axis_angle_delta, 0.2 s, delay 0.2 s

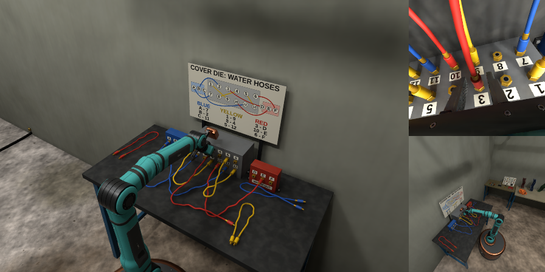R 656 -207 123, 54 -20 -82, 34 94 0, 36. Base. Camera -718 -495 1220, 80 19 -57, 22 -97 0

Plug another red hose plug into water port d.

position: -2.9 -0.2 2.9; rotation: -0.07 -0.07 -0.99 4.5
